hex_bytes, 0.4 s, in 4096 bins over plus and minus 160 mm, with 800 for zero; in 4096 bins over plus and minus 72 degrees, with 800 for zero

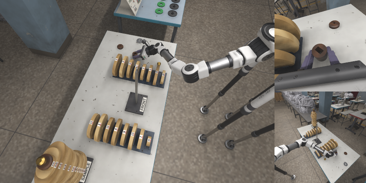R -9 1014 893, -79 57 21, 25 0 97, 41. Base. Camera 1057, 1 88 48, 100 -1 0

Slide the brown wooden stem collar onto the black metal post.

B317A75838178017EFB80800800800
